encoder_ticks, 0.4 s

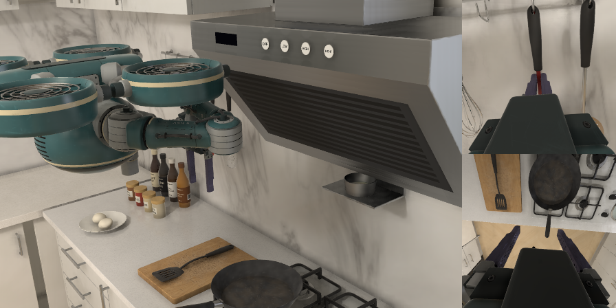R joints 85 53 -79 136 -87 97 -97, 239 -161 440, 0 0 -100, 0 -100 0, 80. L joints 43 29 -25 38 19 26 19, 612 351 486, 98 0 22, 0 -100 0, 8. Torso joints 937. Camera -482 -1370 1000, 53 78 -32, 81 -58 -5
3019,2651,1151,3591,1062,3154,939,80,2533,2374,1764,2485,2269,2349,2263,8,937

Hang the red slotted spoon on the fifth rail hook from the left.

3018,2652,1151,3591,1062,3154,939,80,2570,2355,1742,2403,2257,2401,2280,0,937
